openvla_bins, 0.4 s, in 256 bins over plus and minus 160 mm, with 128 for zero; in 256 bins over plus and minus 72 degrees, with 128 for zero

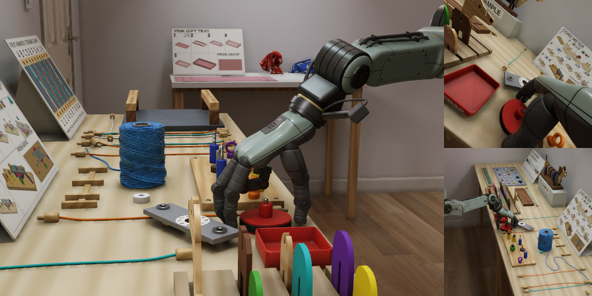R 68 106 923, -1 98 21, -98 3 -18, 94, tips 19 0 148, 31 112 150, 9 113 150, -13 49 77. Camera 318, 1 -98 -21

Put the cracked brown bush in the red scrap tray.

128 124 127 128 128 128 205 128 128 128 128 128 128 128 127 128 128 128 129
